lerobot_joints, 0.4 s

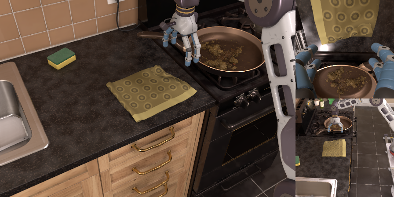R joints 8 34 80 0 66 -11, 909 -88 143, 1 0 -100, 100 5 1, 112, tips 18 -64 146, 18 64 146, -18 64 147, -18 -64 147. Torso joints 403. Base. Camera 196 469 772, 62 -37 -69, -50 -87 2
{"j1.pos": 8.0, "j2.pos": 33.8, "j3.pos": 80.3, "j4.pos": -0.1, "j5.pos": 65.6, "j6.pos": -10.6, "grip.pos": 89, "thumb_x.pos": 18.3, "thumb_y.pos": -64.4, "thumb_z.pos": 146.3, "index_x.pos": 18.4, "index_y.pos": 63.8, "index_z.pos": 146.4, "middle_x.pos": -18.4, "middle_y.pos": 63.9, "middle_z.pos": 146.8, "ring_x.pos": -18.4, "ring_y.pos": -63.7, "ring_z.pos": 146.6, "t1.pos": 402.6, "forward.pos": 0.0, "left.pos": 0.0, "turn_left.pos": 0.0}

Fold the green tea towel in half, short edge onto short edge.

{"j1.pos": 6.8, "j2.pos": 34.4, "j3.pos": 81.3, "j4.pos": -0.1, "j5.pos": 64.4, "j6.pos": -28.0, "grip.pos": 74, "thumb_x.pos": 18.3, "thumb_y.pos": -53.1, "thumb_z.pos": 146.3, "index_x.pos": 18.4, "index_y.pos": 52.7, "index_z.pos": 146.4, "middle_x.pos": -18.4, "middle_y.pos": 54.2, "middle_z.pos": 146.8, "ring_x.pos": -18.4, "ring_y.pos": -52.6, "ring_z.pos": 146.5, "t1.pos": 402.6, "forward.pos": 0.0, "left.pos": -0.2, "turn_left.pos": 0.0}
